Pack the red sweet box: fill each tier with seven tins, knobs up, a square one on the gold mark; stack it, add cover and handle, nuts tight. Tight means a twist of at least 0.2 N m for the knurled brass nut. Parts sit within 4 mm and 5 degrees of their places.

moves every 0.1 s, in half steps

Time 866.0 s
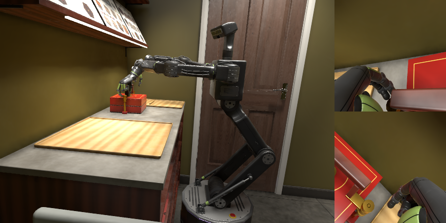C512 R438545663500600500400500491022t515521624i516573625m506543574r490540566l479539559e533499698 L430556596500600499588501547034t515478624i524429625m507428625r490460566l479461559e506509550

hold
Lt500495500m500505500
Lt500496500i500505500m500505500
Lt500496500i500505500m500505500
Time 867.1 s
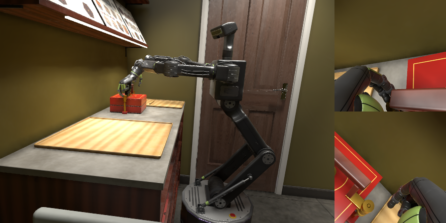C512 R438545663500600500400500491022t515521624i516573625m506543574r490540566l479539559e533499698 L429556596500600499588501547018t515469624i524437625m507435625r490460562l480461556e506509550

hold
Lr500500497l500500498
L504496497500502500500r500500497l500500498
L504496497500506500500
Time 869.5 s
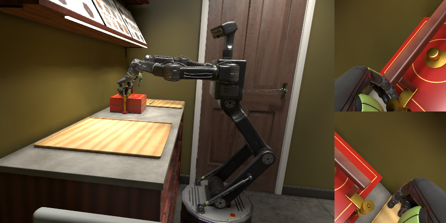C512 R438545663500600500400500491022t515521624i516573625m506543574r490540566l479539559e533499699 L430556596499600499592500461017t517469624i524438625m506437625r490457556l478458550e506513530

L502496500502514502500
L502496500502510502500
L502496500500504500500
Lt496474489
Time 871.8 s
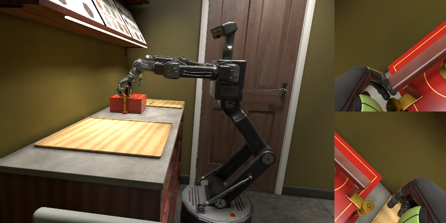C512 R438545663500600500400500491022t515521624i516573625m506543574r490540566l479539559e533499698 L430556596500600499600500494034t515478624i524429625m507429625r490460566l479460560e506511534

L504500497498466500500
L502498498498468500500
L502498500500470500500
L502498500500470500500
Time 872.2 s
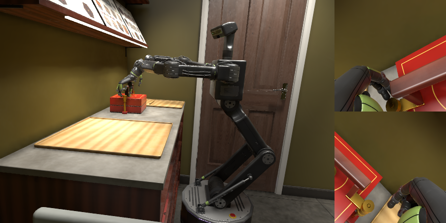C512 R438545663500600500400500491022t515521624i516573625m506543574r490540566l479539559e533499698 L430556596500600499598500518034t515478624i524429625m507429625r490460566l479460560e506510540

L504498497500472500500
L504498497500474502500
L504498497500476502500
L504498499500486500500
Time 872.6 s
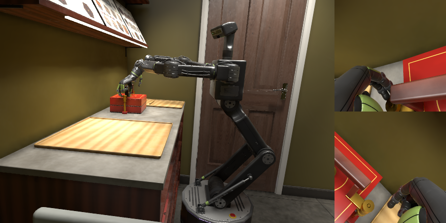C512 R438545663500600500400500491022t515521624i516573625m506543574r490540566l479539559e533499698 L430556596499600499593501537034t515478624i524429625m507429625r490460566l479460560e506510545

hold
hold
L501498496500500500500
hold
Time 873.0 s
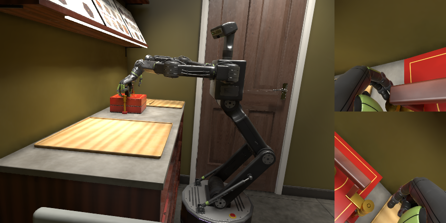C512 R438545663500600500400500491022t515521624i516573625m506543574r490540566l479539559e533499698 L430556596500600499592501539034t515478624i524429625m507429625r490460566l479460560e506510546

hold
Lt500495500i500504500m500505500
hold
Lt500495500m500505500
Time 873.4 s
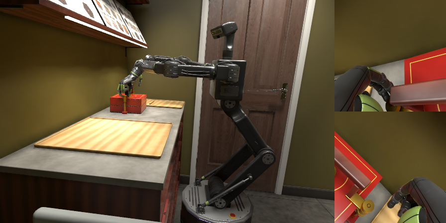C512 R438545663500600500400500491022t515521624i516573625m506543574r490540566l479539559e533499698 L430556596500600499592501539026t515474624i524432625m507433625r490460566l479460560e506510547

Lt500496500i500504500m500505500
Lt500496500m500501500
Lt499496500i500504500
Lt499501500i500504500
Lt500499499i500499500m500502499
Lt501487496i499505498m499508497r500500499l500500499
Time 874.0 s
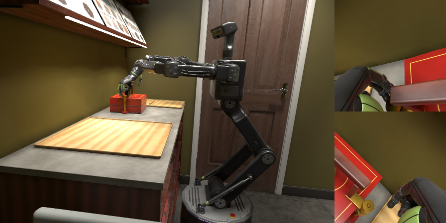C512 R438545663500600500400500491022t515521624i516573625m506543574r490540566l479539559e533499698 L430556596500600499592501539022t515471624i524435625m507434625r490460566l479460560e506510547

Lt503474491i498510496m499513495r500500497l500500497
Lt504467486i497515495m499517493
L504496497t503469487r500500497
Li498515495r500500497l501500498
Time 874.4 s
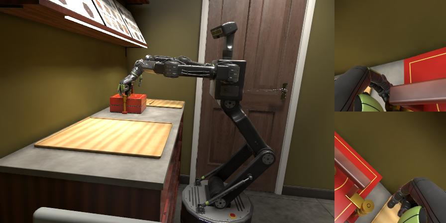C512 R438545663500600500400500491022t515521624i516573625m506543574r490540566l479539559e533499699 L430556596500600499592501539017t516468624i523437625m506435625r490460563l479460557e506510547

Ll501499498
Lr500500497l501499498
Lr500500497l500500498
hold
Lr500499497l500500498
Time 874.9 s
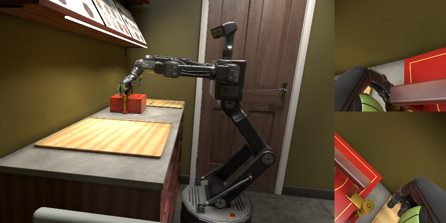C512 R438545663500600500400500491022t515521624i516573625m506543574r490540566l479539559e533499699 L430556596500600499592501539017t516468624i524437625m506435625r490460558l479460553e506510546

hold
hold
Lr499499499l500499499
hold
hold
Lt502470487r500499499l500499499
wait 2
L503496495500502500500
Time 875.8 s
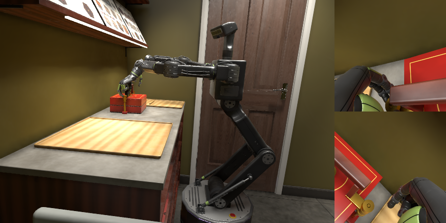C512 R438545663500600500400500491022t515521624i516573625m506543574r490540566l479539559e533499699 L430556596500600499592501539017t516468624i524437625m506435625r490458556l478458551e506510546

L503496495500506500500
L504496497500508500500e500494498
L504496497500508500500
L504496497500508500500
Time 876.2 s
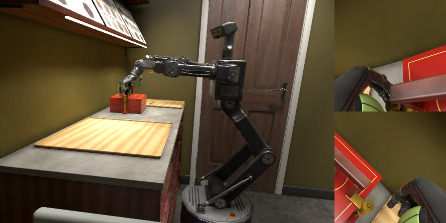C512 R438545663500600500400500491022t515521624i516573625m506543574r490540566l479539559e533499699 L430556596500600498594501534017t517468624i524437625m506436625r490458556l478458551e506509545

L504496497500508500500
L504496497502510500500
L504496497502510500500
L504496497500512500500
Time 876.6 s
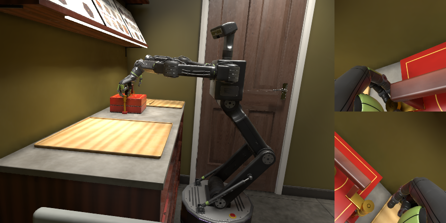C512 R438545663500600500400500491022t515521624i516573625m506543574r490540566l479539559e533499699 L430556596500600499596500527017t518468624i524437625m506436625r490458556l478458551e506509543

L504496497500512502500t499470487r500499500
L504496497500512502500
L504496497500512500500
L504496497500514500500
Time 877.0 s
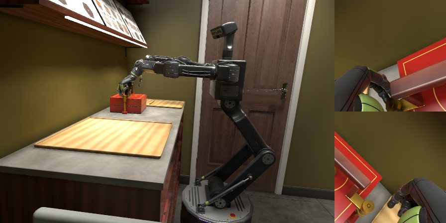C512 R438545663500600500400500491022t515521624i516573625m506543574r490540566l479539559e533499699 L430556596500600499598501520017t518468624i524437625m506436625r490457556l478458551e506510540

L504496497500514500500t497470487m500514494
L504496497500510500500
L504496497500506500500
L504496499500506500500
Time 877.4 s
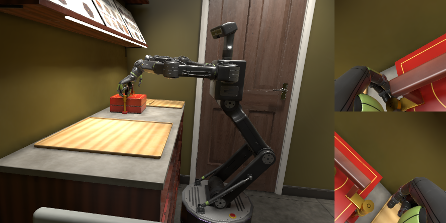C512 R438545663500600500400500491022t515521624i516573625m506543574r490540566l479539559e533499699 L430556596500600498599501513017t518468624i524437625m507436625r490457556l478458551e506510539

L504496499502506500500
L504496499502506500500t496470487
L504496499500506500500
L504496499500506500500
